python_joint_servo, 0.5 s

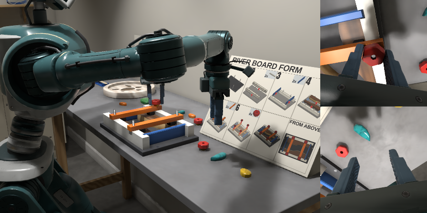R joints 102 40 -98 93 -81 89 -118, 492 -187 141, 0 0 -100, -16 -99 0, 50. L joints 59 45 -53 119 77 -111 -29, 392 193 91, 1 -1 -100, 100 -5 1, 34. Torso joints 387. Base. Camera 163 -1056 456, 18 94 -29, 98 -20 -2
right.servo_j([1.784, 0.699, -1.718, 1.631, -1.408, 1.555, -2.064])
right.gripper.move(0.050)
left.servo_j([1.022, 0.792, -0.925, 2.083, 1.337, -1.940, -0.503])
left.gripper.move(0.034)
torso.move(0.387)
base.move(0.000, 0.000, 0.000)

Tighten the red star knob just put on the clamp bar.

left.servo_j([1.042, 0.800, -0.950, 2.082, 1.347, -1.925, -0.839])
left.gripper.move(0.029)
